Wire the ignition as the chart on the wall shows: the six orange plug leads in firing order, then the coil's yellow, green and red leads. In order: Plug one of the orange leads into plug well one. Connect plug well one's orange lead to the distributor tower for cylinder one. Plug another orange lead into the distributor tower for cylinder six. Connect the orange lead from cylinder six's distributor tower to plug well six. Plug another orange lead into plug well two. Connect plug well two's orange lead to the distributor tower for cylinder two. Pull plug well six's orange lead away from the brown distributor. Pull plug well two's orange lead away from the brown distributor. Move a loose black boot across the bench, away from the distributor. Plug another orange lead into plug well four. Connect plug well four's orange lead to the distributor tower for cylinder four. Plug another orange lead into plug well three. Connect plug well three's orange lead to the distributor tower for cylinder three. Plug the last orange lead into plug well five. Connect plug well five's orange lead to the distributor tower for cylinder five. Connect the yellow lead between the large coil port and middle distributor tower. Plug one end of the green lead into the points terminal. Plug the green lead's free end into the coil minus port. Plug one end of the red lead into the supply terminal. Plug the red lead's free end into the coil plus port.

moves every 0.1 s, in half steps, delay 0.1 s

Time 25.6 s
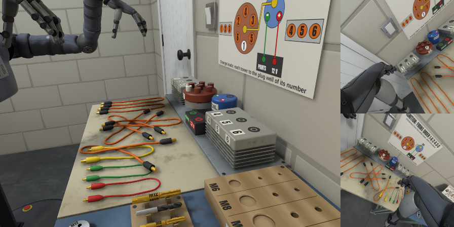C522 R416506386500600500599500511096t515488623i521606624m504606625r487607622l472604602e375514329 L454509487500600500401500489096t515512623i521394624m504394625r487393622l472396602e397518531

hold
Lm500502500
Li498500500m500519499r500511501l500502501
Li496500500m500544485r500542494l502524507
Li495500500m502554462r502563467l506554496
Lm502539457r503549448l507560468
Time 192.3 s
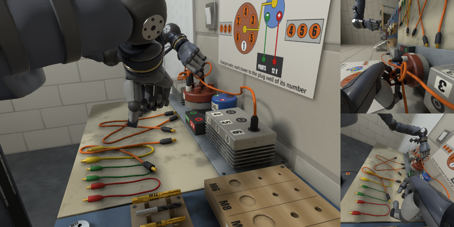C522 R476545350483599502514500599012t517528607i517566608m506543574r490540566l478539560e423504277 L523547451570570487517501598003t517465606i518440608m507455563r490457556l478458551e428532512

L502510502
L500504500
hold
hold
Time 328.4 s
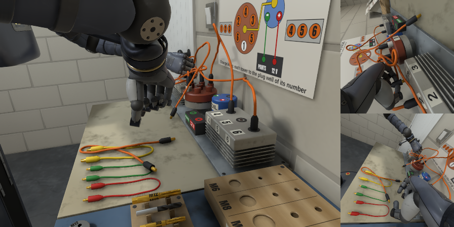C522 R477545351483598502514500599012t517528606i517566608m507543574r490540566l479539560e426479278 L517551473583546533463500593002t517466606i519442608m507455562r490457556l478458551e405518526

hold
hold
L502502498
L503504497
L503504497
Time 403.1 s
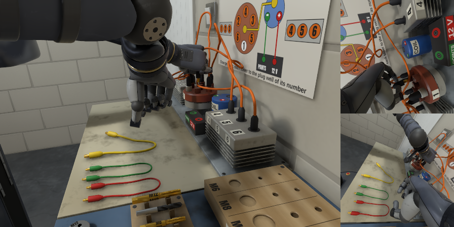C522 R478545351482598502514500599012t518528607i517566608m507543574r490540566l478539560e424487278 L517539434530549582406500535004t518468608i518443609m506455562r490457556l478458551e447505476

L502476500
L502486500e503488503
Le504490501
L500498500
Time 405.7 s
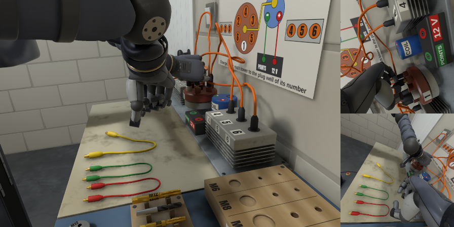C522 R477545351482598502514500599012t518528607i517566608m507543574r490540566l478539560e424487278 L515546434532541586406500535004t518468608i518443609m506455562r490457556l478458551e446508473

L504512501e495512495
L502512498e493516494
L498510500e492518498
L495510503e493514503
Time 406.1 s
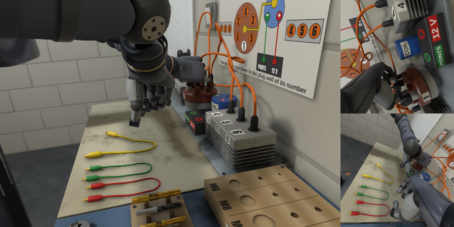C522 R477545351482598502514500599012t518528607i517566608m507543574r490540566l478539560e424487278 L515547433532541586406500535004t518468608i518443609m506455562r490457556l478458551e445511472

L497512505
L499514506
L501516506
L501518504
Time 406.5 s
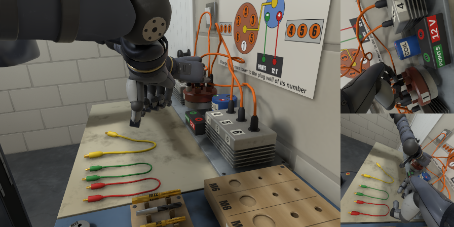C522 R477545351482598502514500599012t518528607i517566608m507543574r490540566l478539560e424487278 L515547434532541585406501535004t518467608i518443609m506455562r490457556l478458551e445511473

L502520502
L500522502
L496518501
L493518503
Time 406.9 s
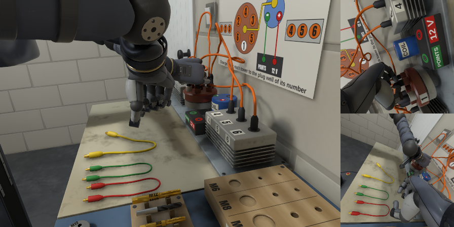C522 R477545351482598502514500599012t518528607i517566608m507543574r490540566l478539560e424487278 L516548434532541585406501535004t517467608i518443609m506455562r490457556l478458551e445512472

L492518507
L494518507
L497518505
hold
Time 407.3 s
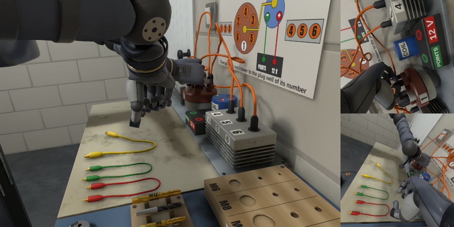C522 R477545350482598502514500599012t518528607i517566608m507543574r490540566l478539560e424487278 L515549434532541585406501535004t517467608i518442609m506455562r490457556l478458551e445512473

hold
hold
L497510505t503477485i505522484m500501501r500500501l500500501
L497502505t502487491i503511491m500501505r500502504l501502502
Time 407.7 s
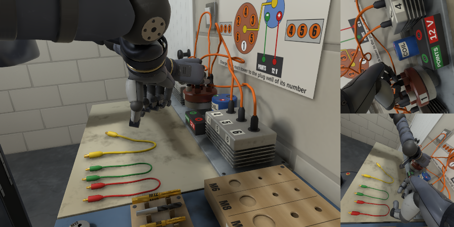C522 R477545351482598502514500599012t518528607i517566608m507543574r490540566l478539560e424487278 L515548434532541585406501535004t517467608i518442609m506455562r490457556l478458551e445512473

Lt500500497i500497497m500501507r500502507l501502505
L495500503t499505499i499492498m500502508r500502508l501502507
L490492488t499507500i497491499m500501507
L489478473i497493501m500500505r500501503l500500503
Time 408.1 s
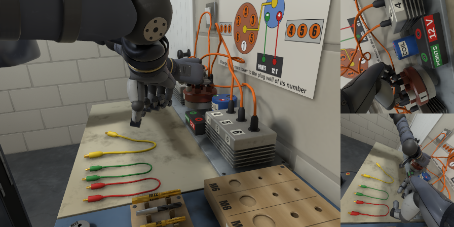C522 R478545351482598502514500599012t518528607i517566608m507543574r490540566l478539560e424487278 L515548433532541585406500535010t517471606i518435607m506457572r490459564l479461558e445512472

L486466458t500501500i498495500l500500502
L482456449i499499500r500500501
L480448442i500502500
L479448444
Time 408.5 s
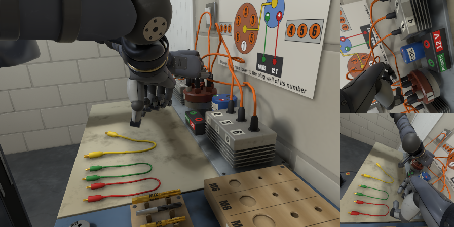C522 R478545351482598502514500599012t518528607i517566608m507543574r490540566l478539560e424487278 L511539423532541585406500535013t517472606i517432607m506457574r490460566l479461560e446509465

L487468465
L496490489
L500500500
hold
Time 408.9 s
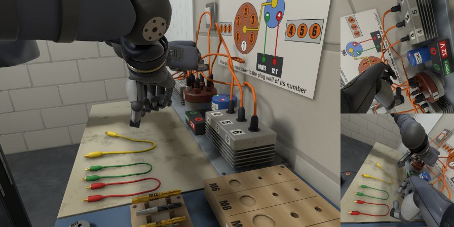C522 R478545351482598502514500599012t518528607i517566608m507543574r490540566l478539560e424487278 L509535418532541585406500535012t517472606i517433608m506457574r490460566l479461560e447508461

L496500501498502502500t500501500
L476500499486518507500t500498499i500503499m500500499r500500499l500500499e499502541
L456500497475534513500t500501500i500501500m500499500r499500500l500500499e494508578
L445500499470540516500t500498499i500503499m500500499r500500499e487514589
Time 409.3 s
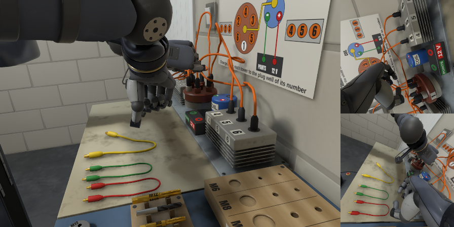C522 R478545350482598503514500599012t518528607i517566608m507543574r490540566l478539560e424487278 L505535417540551576411499547011t517472606i518435607m506457574r490460566l479461559e446508470

L445500500469540520500t500500501i500500501m500500501r500500501l500500501e479516588
L445500499471540522500e474516584
L447500497472540525500i500499500e473510580
L449502497474542527500
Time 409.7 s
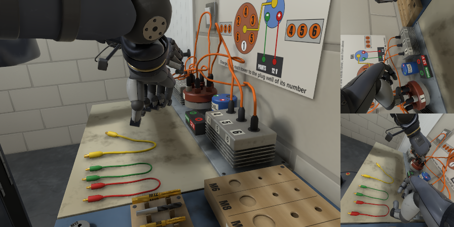C522 R478545351482598502514500599012t518528607i517566608m507543574r490540566l478539560e424487278 L493536416549572549430500571011t517472607i518435608m506457574r490460566l479461560e442511488

L449502497475542530500
L449504497477542530500
L452504496481542533500
L452506494484540536500
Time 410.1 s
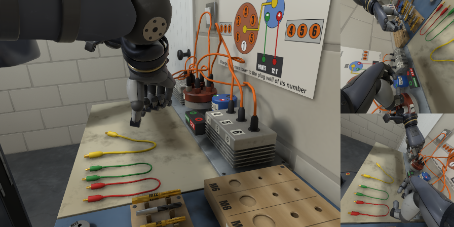C522 R478545351482598502514500599012t518528607i517566608m507543574r490540566l478539560e424487278 L482537414543588522455499590011t517472607i518434607m506457574r490460567l479461560e435511501

L455508492486540536500
L453516492488540536500
L453524492490540539500
L452536494491538541500
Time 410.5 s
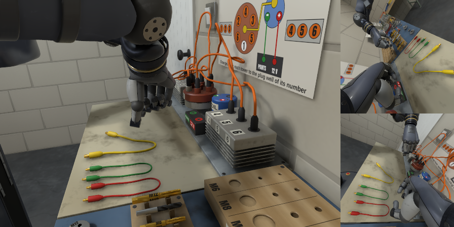C522 R478545351482598502514500599012t518528607i517566608m507543574r490540566l478539560e424487278 L471541412521598504484499599011t517472607i518434607m506457574r490460567l479461560e433510506

L453544492495538542500
L453554488499538543500
L454558486501536541500
L452560486506536540500
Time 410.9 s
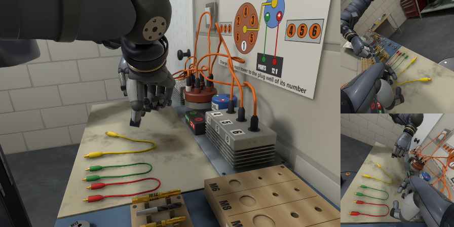C522 R478545351482598502514500599012t518528607i517566608m507543574r490540566l478539560e424487278 L460552409491600501512500599011t517472607i518434607m506457574r490460567l479461560e434514501

L453560488508536539500
L459562489509534537500
L470566489507532534500
L481570492508530530500
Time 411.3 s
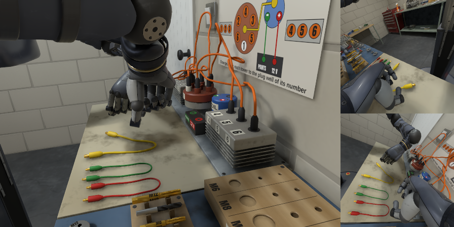C522 R478545351482598502514500599012t518528607i517566608m507543574r490540566l478539560e424487278 L451564407468594511535501594011t517472607i518434607m506457574r490460567l479461560e436518492

L489570494507526526500
L495544497505516515500
hold
hold
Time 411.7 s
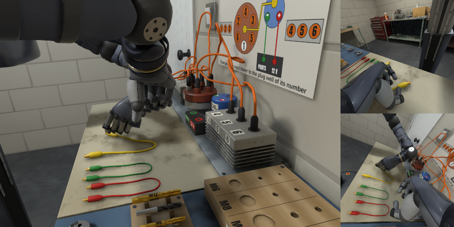C522 R478545350482598502514500599012t518528607i517566608m507543574r490540566l478539560e424487278 L448575406456587521549504587011t517472607i518434607m506457574r490460567l479461560e437523477

hold
hold
hold
L500516500
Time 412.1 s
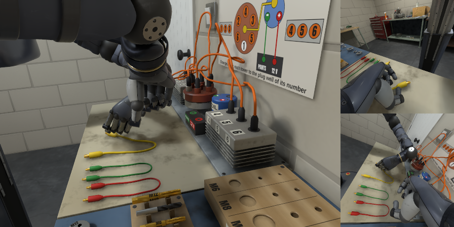C522 R478545351482598502514500599012t518528607i517566608m507543574r490540566l478539560e424487278 L448575407456587521549504587011t517472607i518434607m506457574r490460567l479461560e437523478

L498532500
L496534501
L498526502e499502494
L500514500
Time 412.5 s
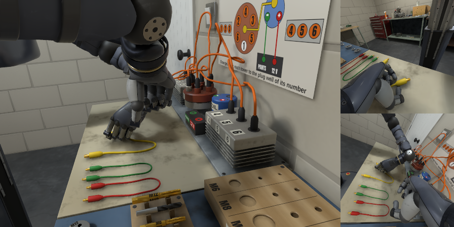C522 R478545351482598502514500599012t518528607i517566608m507543574r490540566l478539560e424487278 L448581407456587521549504587011t517472607i518434607m506457574r490460567l479461560e436524476

L500504500500500500500
hold
Lt499500500
Lt499496500i500504500
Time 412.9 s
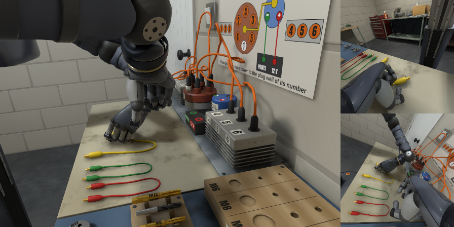C522 R478545351482598502514500599012t518528607i517566608m507543574r490540566l478539560e424487278 L448582407456587521549504587011t518472606i518434607m506457574r490460567l479461560e437524476

Lt499495500i500505500
Lt500496500
Lt500498500i501505500
Lt500499500i501505500
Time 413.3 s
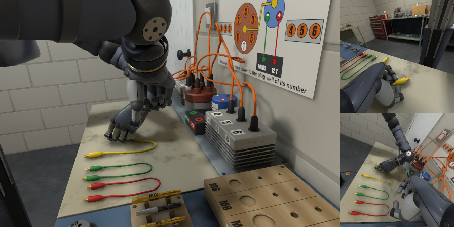C522 R478545351482598502514500599012t518528607i517566608m507543574r490540566l478539560e424487278 L448582407456587521549503587004t518467606i518439608m506457574r490460567l479461560e436524476

Li500499500
Lt500493497i501508496m500500499r500500498l500500498
Lt501484491i503517490m500500497r500500497l501500497
Lt502481489i504519488r500500497
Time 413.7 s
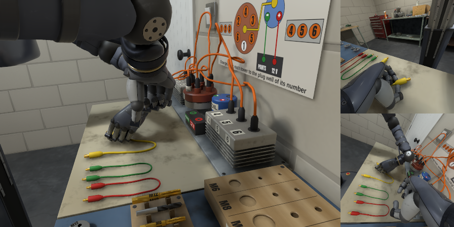C522 R478545351482598502514500599012t518528607i517566608m507543574r490540566l478539560e424487278 L448582407456587521549504587002t518466606i518442607m506457573r490460565l479461558e436524476

Lt502485492i503515491m500500497r500500497l501499497
Lt501490494i502511494m500500497r500500497
Lt501490495i502511495m500500497r500500497l501500498
Lm500500497r500500497l500500498
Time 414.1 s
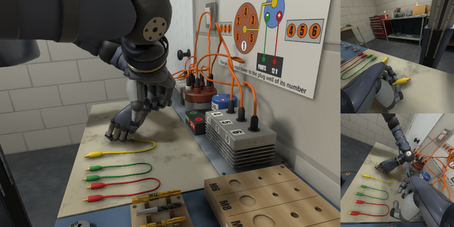C522 R478545351482598502514500599012t518528607i517566608m507543574r490540566l478539560e424487278 L448582407456587521549504587001t518466606i519442608m506457569r490460561l479460555e436524476

Lm500500497l500500498
L500496500m500500497r500499497l500500498
L500490500
L501486504500496500500m500499497r500499498l500499498
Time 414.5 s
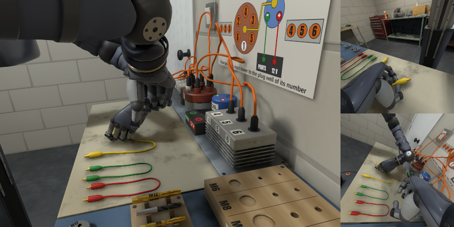C522 R478545351482598502514500599012t518528607i517566608m507543574r490540566l478539560e424487278 L448581407456587521549504587001t518466606i519442608m506457565r490459558l479460553e437524476

L500484508500490500500
L503486515502480500500
L503490523502470500500m500499499r499499499l500499499
L502496531502460500500
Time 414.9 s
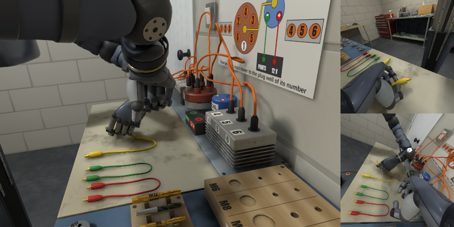C522 R478545351482598502514500599012t518528607i517566608m507543574r490540566l478539560e424487278 L448578409454587516536503593002t518466606i519442608m506455563r490459557l478459551e434524484

L503498535502456500500
L502498537502452500500r500498499
L505498536502450500500
L502498537502452500500e454498574
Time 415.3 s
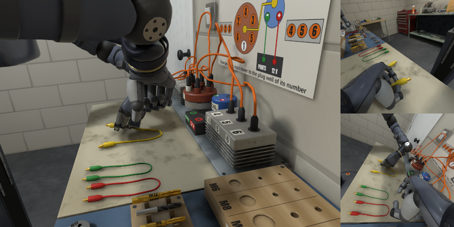C522 R478545351482598502514500599012t518528607i517566608m507543574r490540566l478539560e424487278 L449578417451587500501501600002t518466606i519442608m506455563r490457556l478459551e425526500

L501498535502456498500e455494568
L499500522500472500500
hold
L500500500i502510494
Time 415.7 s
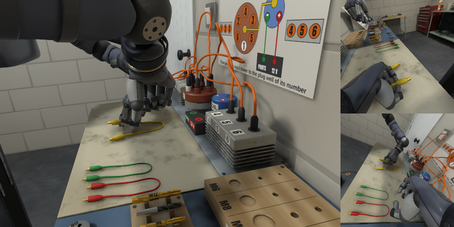C522 R477545351482598502514500599012t518528607i517566608m507543574r490540566l478539560e424487278 L449578421452587489480501598002t518466606i519442608m506455563r490457555l478459551e419525509

hold
L499500504
L496500518500506500500
L493498533500512500500
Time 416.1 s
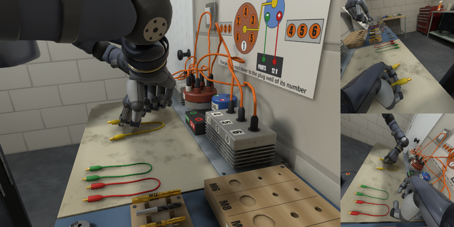C522 R478545351482598502514500599012t518528607i517566608m507543574r490540566l478539560e424487278 L449578423452587491482500598002t518466606i520442608m506455563r490457555l478459551e419525510

L493498541500514500500
L493498541500514500500
L491498541500514500500
L492498537500512500500
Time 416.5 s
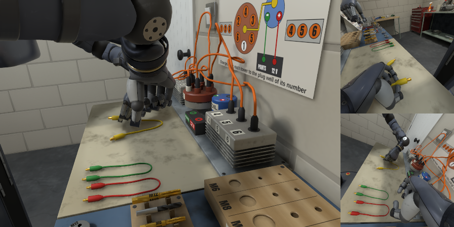C522 R478545351482598502514500599012t518528607i517566608m507543574r490540566l478539560e424487278 L447577432451587495492501600002t518466606i520442608m506455563r490457555l478459551e417523513

L495500523500508500500
hold
hold
hold
